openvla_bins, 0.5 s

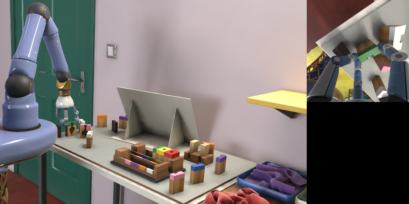R -444 111 1805, -1 97 25, 98 7 -21, 35, tips 0 -8 146, 52 30 148, -7 4 146. Base. Camera 574, 6 -98 -20

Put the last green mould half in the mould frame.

129 100 121 128 128 128 36 128 128 128 128 128 128 128 128 128 128 128 128
